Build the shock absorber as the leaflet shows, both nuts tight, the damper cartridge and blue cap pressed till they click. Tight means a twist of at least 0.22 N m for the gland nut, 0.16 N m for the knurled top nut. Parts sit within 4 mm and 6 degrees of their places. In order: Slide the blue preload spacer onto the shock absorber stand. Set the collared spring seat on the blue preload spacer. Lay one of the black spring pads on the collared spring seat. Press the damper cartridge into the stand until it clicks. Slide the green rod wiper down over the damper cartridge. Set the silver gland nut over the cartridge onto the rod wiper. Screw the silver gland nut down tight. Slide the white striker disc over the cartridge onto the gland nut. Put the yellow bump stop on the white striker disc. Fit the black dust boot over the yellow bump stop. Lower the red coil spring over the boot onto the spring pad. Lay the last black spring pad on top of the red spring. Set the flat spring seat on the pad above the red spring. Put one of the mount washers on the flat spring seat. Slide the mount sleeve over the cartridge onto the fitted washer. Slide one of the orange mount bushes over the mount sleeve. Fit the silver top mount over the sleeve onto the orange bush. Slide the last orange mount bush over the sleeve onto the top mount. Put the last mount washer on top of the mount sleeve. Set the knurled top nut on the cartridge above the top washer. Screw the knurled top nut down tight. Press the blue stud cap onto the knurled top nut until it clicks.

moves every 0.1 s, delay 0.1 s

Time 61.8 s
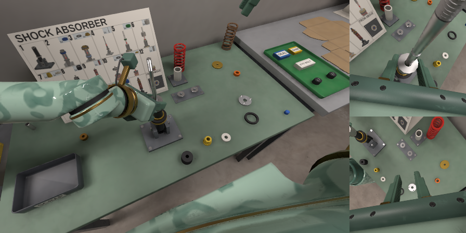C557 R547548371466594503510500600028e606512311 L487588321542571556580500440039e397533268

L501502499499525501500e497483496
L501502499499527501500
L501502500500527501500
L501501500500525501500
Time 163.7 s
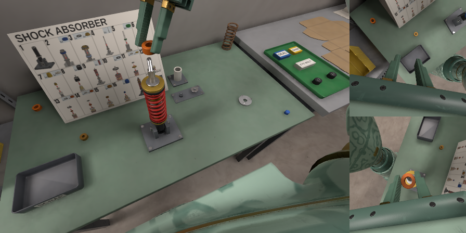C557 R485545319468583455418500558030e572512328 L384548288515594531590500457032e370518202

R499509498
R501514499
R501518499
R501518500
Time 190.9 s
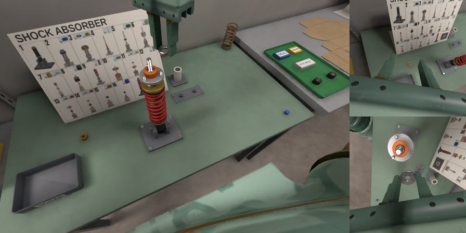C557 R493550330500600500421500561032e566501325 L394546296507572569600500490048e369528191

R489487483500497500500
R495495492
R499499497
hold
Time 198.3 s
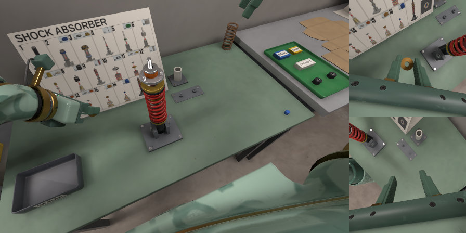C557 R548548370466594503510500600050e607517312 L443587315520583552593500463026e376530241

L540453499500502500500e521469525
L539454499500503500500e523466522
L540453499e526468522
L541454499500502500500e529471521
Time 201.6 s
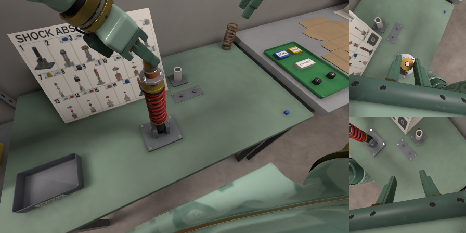C557 R548548371466594503510500600050e606517313 L488552321546583531556500417026e400515267

L501504499500521501510
L501504500500511501506
L501501500501504499500
L500499499503501492500
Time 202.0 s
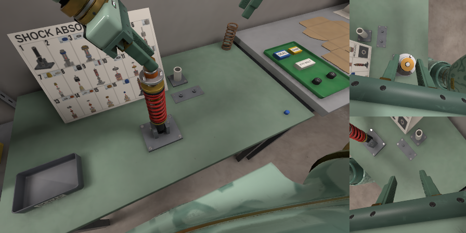C557 R548548371466594503510500600050e606517312 L488553320554583514526500403036e402518269

L499499499505500483500
L499499499507500472500
L499499499508501464500
L498499500508500468500
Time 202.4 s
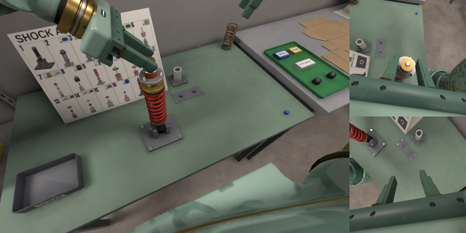C557 R548548371466594503510500600050e606517312 L488553320572566519525501403033e394531265

L499499500506500476500
L501499500503500487500
hold
hold
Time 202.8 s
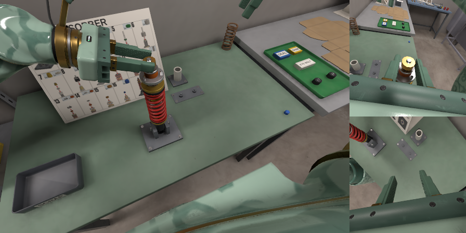C557 R548548371466594503510500600050e607517312 L488553321591535524525501403032e389552257

hold
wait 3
L501500498
hold
hold
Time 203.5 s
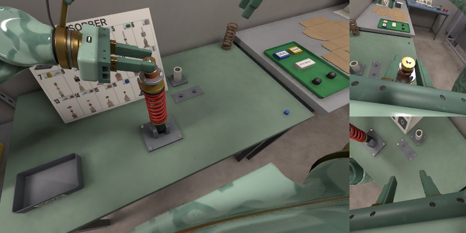C557 R548548371466594503510500600050e606517312 L488553320591535524525500403032e389552257

hold
L500500497
L503500494
L511503497
L520507501
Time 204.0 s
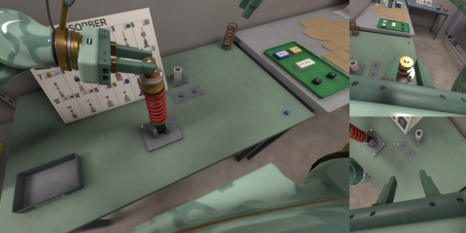C557 R548548371466594503510500600050e607517312 L488553319591534524526500403033e389553257

L527510502
L526510503
L516507506499501500500
L503502508
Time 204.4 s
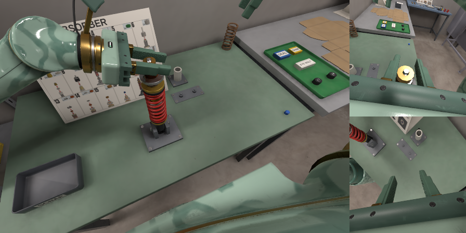C557 R548548371466594503510500600050e607517312 L497556322591534524526501403033e394554262

L489496505
L479492498
L473489497
L475489496
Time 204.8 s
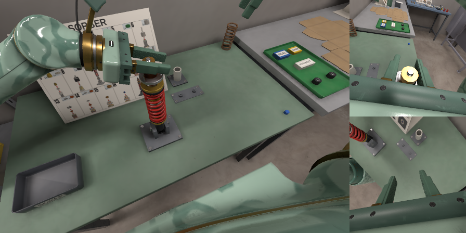C557 R547548371466594503510500600050e606517313 L494556323591534523525500403033e393554261

L485493493
L497496491
L511502494
L520507501
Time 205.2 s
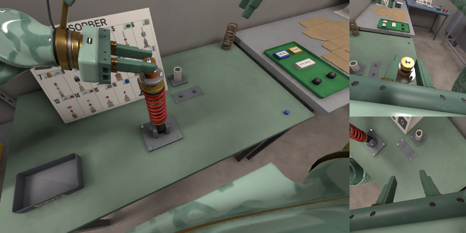C557 R548548371466594503510500600050e607517312 L488553319591534524525500403032e389553257

L526510503
L525510504
L515507507
L502502509
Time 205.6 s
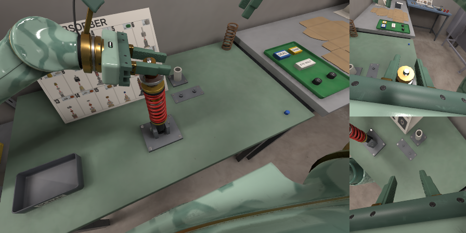C557 R548548371466594503510500600050e606517312 L497556322591534524525500403033e394554262

L489496504
L479492498
L473489497
L475490496
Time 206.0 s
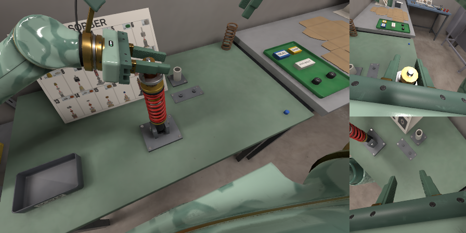C557 R547548371466594503510500600050e606517313 L494556323591534524525500403034e393554261

L485492493
L497496491
L511502494
L520507501
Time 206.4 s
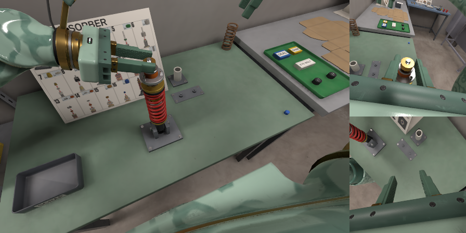C557 R548548371466594503510500600050e607517312 L488553319591534524525500403032e389553257

L526509502
L525510503
L515507506
L503503509
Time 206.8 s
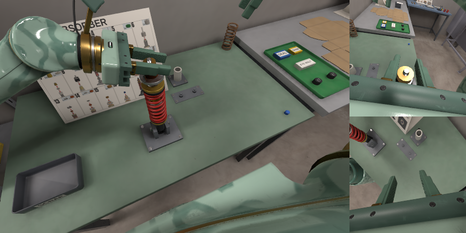C557 R548548371466594503510500600050e607517312 L497556322591534524526500403033e394554262

L489496505
L479492498
L473489496
L475489496
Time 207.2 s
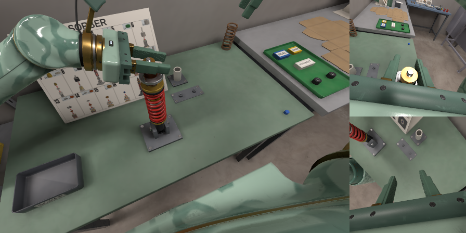C557 R547548371466594503510500600050e606517313 L494556323591534524525500403033e393554261

L485493493
L497496490
L510502494e501498502
L521507501e509499511
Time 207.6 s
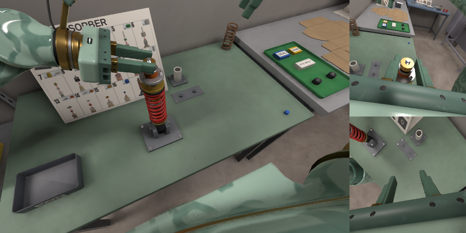C557 R548548371466594503510500600050e607517312 L488553319591534524525500403033e389553257

L526509503
L525510503
L515506507
L502502509
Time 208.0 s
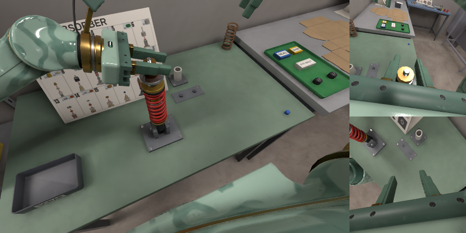C557 R548548370466594503510500600050e607517312 L497556321591534524525500403033e394553262

L489496504
L479493498
L473490497
L474490497
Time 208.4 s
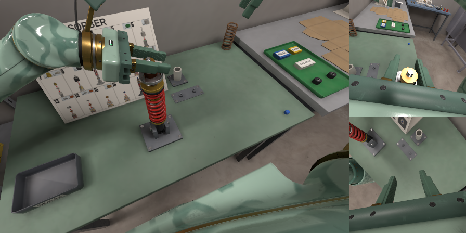C557 R548548370466594503510500600050e606517312 L494555323591534523525500403034e393553262

L483492499
hold
hold
hold
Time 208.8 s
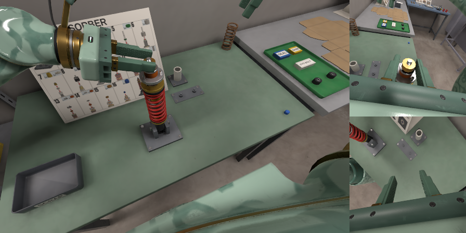C557 R548548370466594503510500600050e606517313 L488553321591535523525500403033e389552258

L499498496
L502499492
L511503494
L520507501
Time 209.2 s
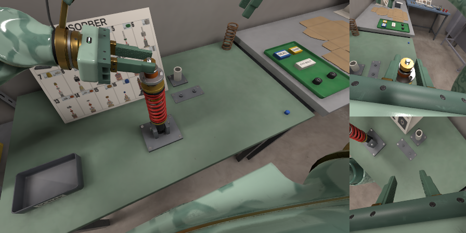C557 R548548370466594503510500600050e607517312 L488553319591534524525500403032e389552257

L527509503
L525509503
L515506506
L503502508
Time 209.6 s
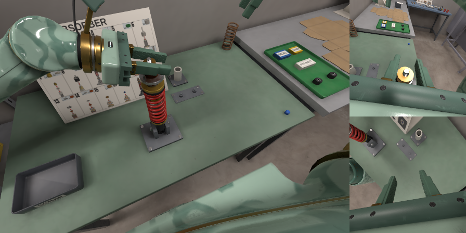C557 R548548370466594503510500600050e606517312 L497556321591534524526501403033e394553262

L489497505
L479492498
L473489497
L475489496
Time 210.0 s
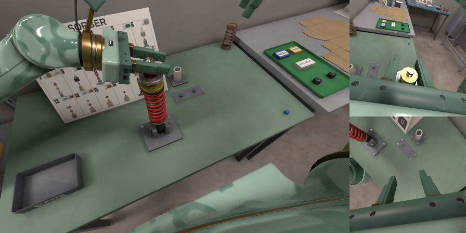C557 R548548370466594503510500600050e606517312 L494556323591535523525500403033e393553261

L485492493
L497496491
L511502494
L521507501
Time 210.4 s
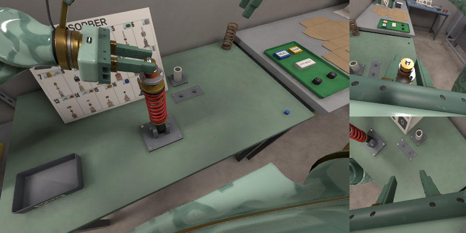C557 R548548370466594503510500600050e607517312 L488553319591534524525500403032e389552257

L526509503
L524509504
L514506507
L502501508
